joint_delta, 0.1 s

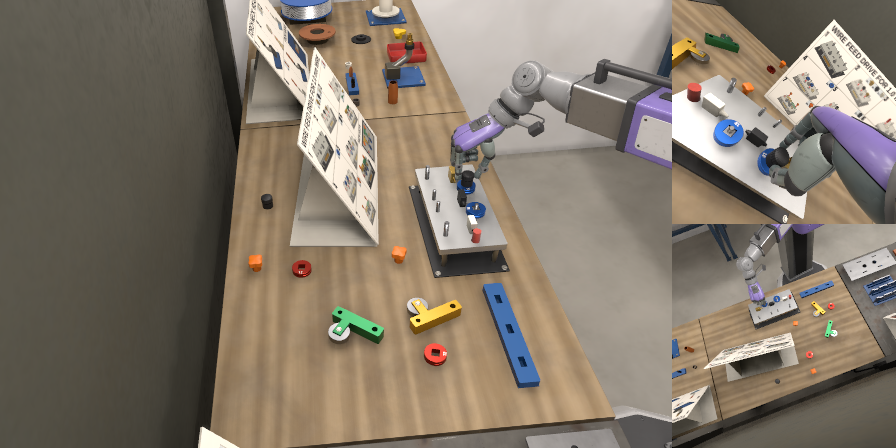R joints 65 85 86 33 -67 -65, 403 -511 111, 0 0 -100, 99 -14 0, 10, tips 14 25 122, 15 67 123, 6 34 81, -8 30 76, -17 31 65. Torso joints 708. Base. Camera 843 373 834, -12 -74 -67, -98 21 -5

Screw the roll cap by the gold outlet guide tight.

R500500500499500501501t492500500i508500500m500500500r500500500l500500500 B500500500
